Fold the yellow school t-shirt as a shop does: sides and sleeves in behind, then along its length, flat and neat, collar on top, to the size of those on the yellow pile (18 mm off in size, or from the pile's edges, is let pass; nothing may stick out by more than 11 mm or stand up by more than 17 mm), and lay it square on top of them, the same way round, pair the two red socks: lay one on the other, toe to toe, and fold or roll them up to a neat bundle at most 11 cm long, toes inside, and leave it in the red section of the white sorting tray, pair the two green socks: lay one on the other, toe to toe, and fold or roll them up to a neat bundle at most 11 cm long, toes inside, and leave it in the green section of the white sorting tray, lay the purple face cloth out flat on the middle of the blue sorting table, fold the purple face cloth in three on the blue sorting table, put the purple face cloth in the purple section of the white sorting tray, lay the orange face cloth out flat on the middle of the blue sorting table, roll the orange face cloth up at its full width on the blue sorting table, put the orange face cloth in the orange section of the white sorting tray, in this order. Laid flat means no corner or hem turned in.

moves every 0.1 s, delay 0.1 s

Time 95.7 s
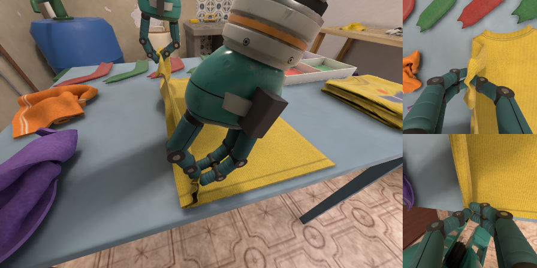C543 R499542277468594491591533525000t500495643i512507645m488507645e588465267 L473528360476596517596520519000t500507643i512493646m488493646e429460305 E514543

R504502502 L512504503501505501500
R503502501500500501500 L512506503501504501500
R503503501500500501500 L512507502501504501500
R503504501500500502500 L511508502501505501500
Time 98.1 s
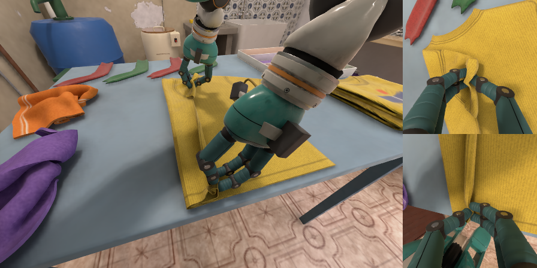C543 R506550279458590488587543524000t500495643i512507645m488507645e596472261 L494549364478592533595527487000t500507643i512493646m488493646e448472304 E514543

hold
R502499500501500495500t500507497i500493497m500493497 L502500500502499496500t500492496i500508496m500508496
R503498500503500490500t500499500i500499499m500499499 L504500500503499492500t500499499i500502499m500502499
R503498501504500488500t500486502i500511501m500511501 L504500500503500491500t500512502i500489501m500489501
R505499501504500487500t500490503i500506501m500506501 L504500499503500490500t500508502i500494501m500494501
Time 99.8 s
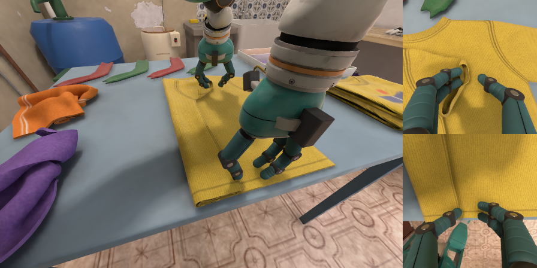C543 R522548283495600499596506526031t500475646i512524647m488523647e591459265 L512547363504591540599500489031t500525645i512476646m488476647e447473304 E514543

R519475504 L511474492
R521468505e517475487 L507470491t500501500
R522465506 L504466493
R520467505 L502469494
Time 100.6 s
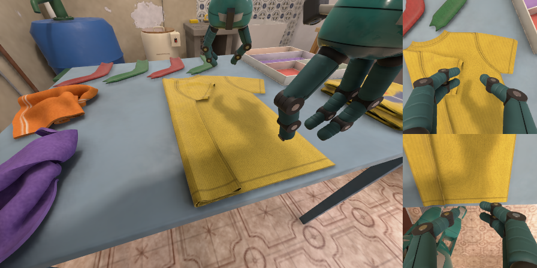C543 R534530286494600499596506526036t500473646i512526647m488526647e601447257 L516529359504591541599500489036t500527646i512474646m488474647e446464305 E514543

hold
hold
B502498498
B508493492
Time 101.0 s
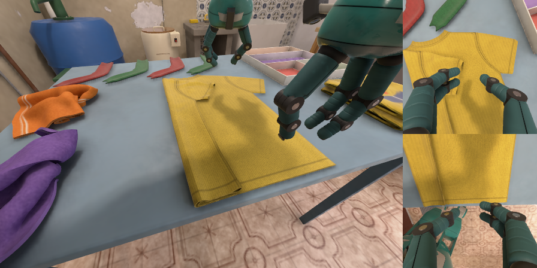C543 R534530286495600499596506526036t500473646i512526647m488526647e601447257 L516529359504591541599500489036t500527646i512474646m488474647e446464305 E514543

B515485484
B522477477
B528471471
B532467467
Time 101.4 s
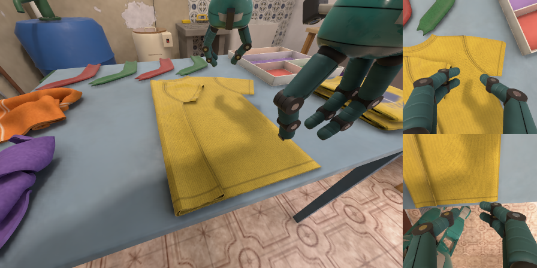C543 R534530286495600499596505526036t500473646i512526647m488526647e604447257 L516529359505591541599500489036t500527646i512474646m488474647e450464307 E514543

B533467466
B532468467
B528472470
B522477476
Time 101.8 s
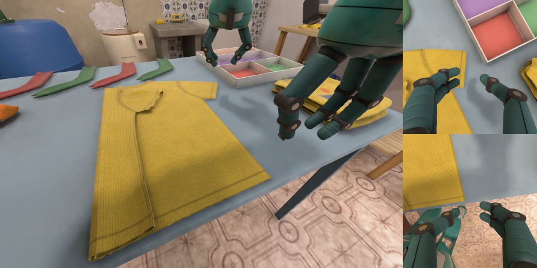C543 R534530286495600499596506526036t500473646i512526647m488526647e603447256 L516529359504591541599500489036t500527646i512474646m488474647e449463306 E514543

B515484483
B508492492
hold
hold
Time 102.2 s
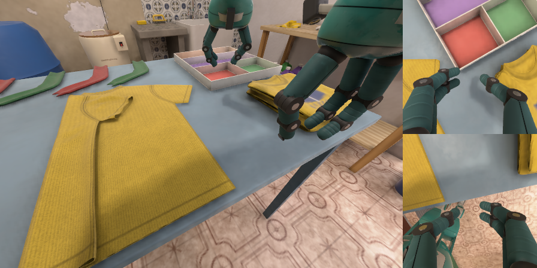C543 R534530286494600499596506526036t500473646i512526647m488526647e601447256 L516529359504591541599501489036t500527646i512474646m488474647e446463304 E514543

hold
hold
hold
hold
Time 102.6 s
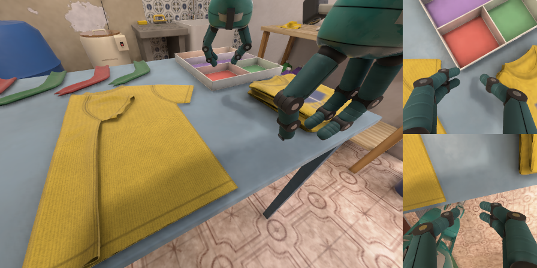C543 R534530286495600499596506526036t500473646i512526647m488526647e601447257 L516529359504591541599500489036t500527646i512474646m488474647e446464305 E514543

hold
R492500498500499500500 L492500501498500500500
R483501497500498500500 L485500502496500501500
R475503496500497499500 L476503504494499501500
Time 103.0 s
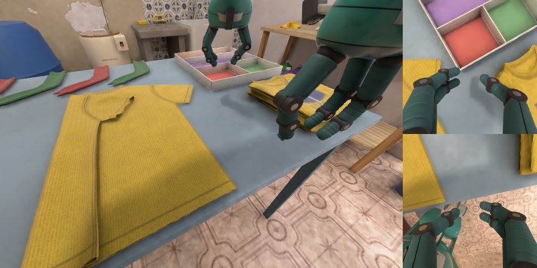C543 R532530286495600498596506527036t500473646i512526647m488526647e599447258 L514529359504592539599500489036t500527646i512474646m488474647e444463305 E514543

R471504495501496499500 L471505505492499501500
R470506494501495499500 L469507506491499502500
R472508494500495499500 L471508505491499502500
R475511495500495499500 L474511505491499502500
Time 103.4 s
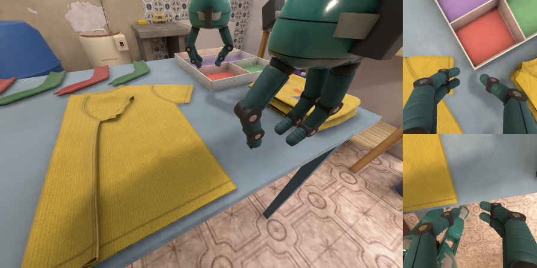C543 R520532284496600499594504533036t500473646i512526647m488526647e589449265 L502531361501596528599501490036t500527646i512474646m488474647e438465305 E514543

R478512496500495500500 L477513506491499502500
R481513496501495500500 L481514505491499501500
R484514497501495499500 L484514504491499501500
R488514498500496499500 L487515504491499502500
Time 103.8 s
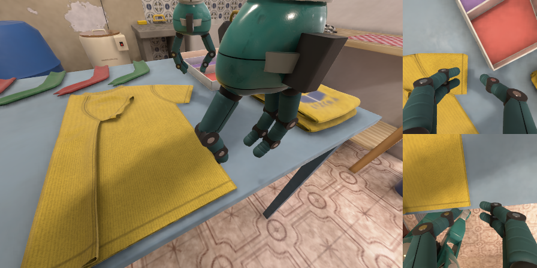C543 R512536282497600499592503539036t500473646i512526647m488526647e582452269 L494536363499599517600502491036t500527646i512474646m488474647e438467305 E514543

R491515498500497500500 L490517503492499502500
R494516498500498500500 L492519502493499502500
R495516498e492507503 L495518501495499501500
R497515499 L497515501497499501500
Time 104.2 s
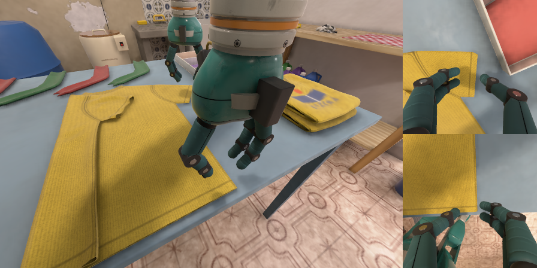C543 R507544281499600499590502544036t500473646i512526647m488526647e576457271 L488544364496600503600504492036t500527646i512474646m488474647e445473304 E514543

R498512499 L498511501498500501500
R500507499 L499506500
hold
L500500500500500500500
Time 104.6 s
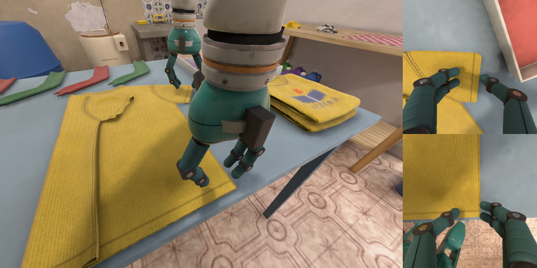C543 R507548281498600499590502544036t500473646i512526647m488526647e575459272 L488548364496600501600504492036t500527646i512474646m488474647e448475303 E514543

hold
hold
hold
R501503500 L501503500
R501507500 L501507500
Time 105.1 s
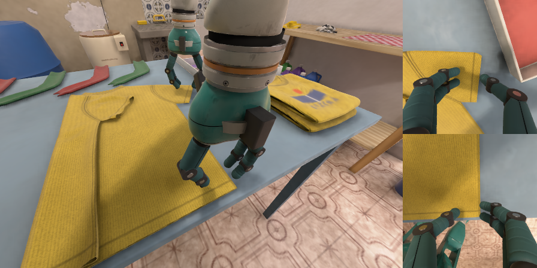C543 R507548281498600499590502544036t500473646i512526647m488526647e575459272 L488549364496600501600504493036t500527646i512474646m488474647e449475303 E514543

R501509500501499500500 L501509499
R502508500 L501507499
R501506499 L500505500500499500500
R500504500 L500504500
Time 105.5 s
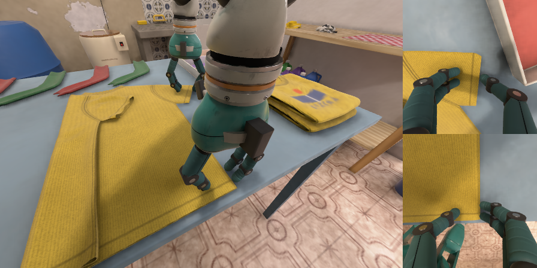C543 R507551281498600500589502545036t500473646i512526647m488526647e576461272 L488551364496600501600504493036t500527645i512474646m488474647e450477303 E514543

hold
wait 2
R501502500
Lm500501500
hold
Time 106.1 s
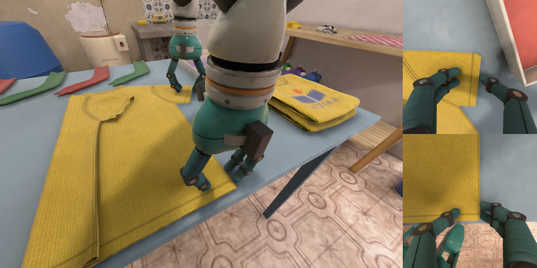C543 R507552281498600500589502545036t500473645i512526647m488526646e576461272 L488552364496600500600504493036t500526645i512474646m488474646e450477303 E514543

Lt500502501
hold
R500502500 Lt500499501i500503500m500503500
R499502499t500504499i500497499m500497499 L498503500t500496499i500504499m500504499
R498502499t500508498i500494499m500494499 L497502500t500490497i500508498m500508498
R498501499t500512497i500491498m500490498 L496502500t500485495i500510497m500511497
R498501499t500512497i500490498m500490498 L496501501i500509498
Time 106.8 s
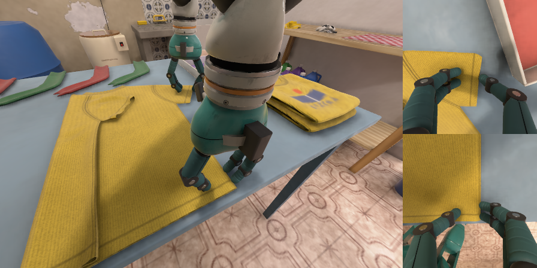C543 R507552281498600500589502545031t500476644i512524646m488524646e575462272 L488552364496600500600504493029t500523644i512477646m488477646e449477303 E514543

R498501499t500510497i500491498m500491498 L497500501t500492498i500507499m500507499
R498501499t500508498i500493499m500493499 L497501500t500495499i500506499m500506499
R497501499t500506499i500494499m500494499 L497502500t500496500i500505500m500505500
R497502498t500505499i500495499m500495499 L497503500t500496500i500505500m500504500
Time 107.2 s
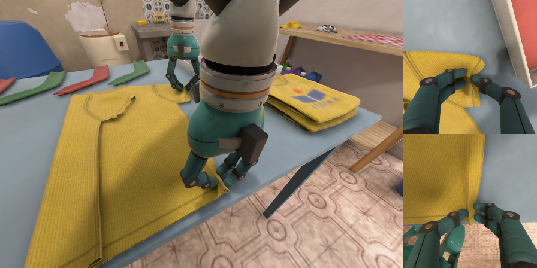C543 R506552280498600500589501545006t500490641i512512644m488513644e574462272 L486552364496600500600504493005t500510641i512487643m488488643e448477303 E514543

R497502498t500504499i500495499m500495499 L497503500t500496500i500504500m500504500
R497503499t500504499i500496499m500495499 L497504500t500496499i500504499m500504499
R497503499i500496500 L497504500t500496499i500504499m500504499
R497503498t500503500 L496504500t500496499i500504499m500504499
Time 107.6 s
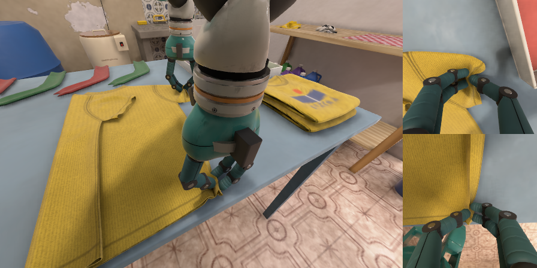C543 R505553280498600500589501545000t500493640i512509643m488509643e573463272 L485552364496600501600504493000t500507641i512491643m488491643e447477303 E514543

R497503498t500503499i500496499m500496499 L496503500
R497503498t500504499m500495499 L496503500t500495499i500504500
R496503498i500495499 L495504500m500504500
R496502498 L495504500i500504499m500504499
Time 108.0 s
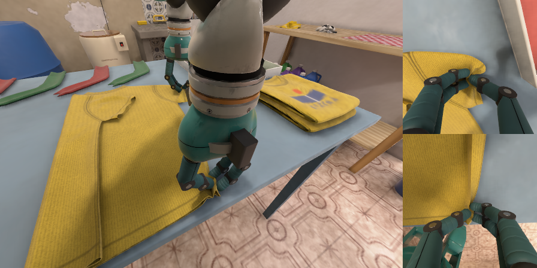C543 R504552279499600500589501545000t500494641i512509644m488509644e572463273 L484552364496600501600504493000t500507642i512492644m488492643e446477303 E514543

Rt500504499 L496504500t500494498i500504499m500505499
Rm500494499 Li500505499
Ri500494498 L498503500
R499502499t500505498 Lt500493498
Rm500493498 Li500505498m500505498
R499502500 L498503500t500492497
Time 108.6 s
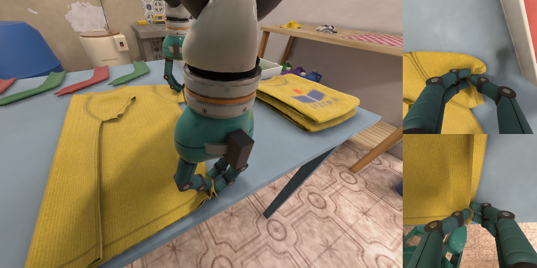C543 R503552279499600500589501545000t500494642i512508644m488508645e571463273 L484552364496600501600504493000t500507643i512493644m488493644e445477304 E514543

Rt500506498i500494498 Li500506498m500506498
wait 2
Ri500493498
R500502500 L498502500
R500500500500501499500 L497497500500498497500
R499497500501501498500t500507497m500493497 L496491500500496495500
R498496500501500497500i500493497 L495486499500495495500m500506498
